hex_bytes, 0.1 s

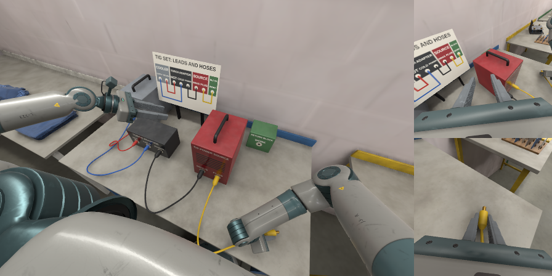R 288 811 115, 68 73 9, 14 0 -99, 24. L -183 422 486, 77 53 36, 43 0 -90, 46. Base. Head 25 50. Camera 1648, 0 77 64, 100 0 0

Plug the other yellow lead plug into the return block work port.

8538037AF80A7FB7F5E35800800800800800800A3F800800800800800
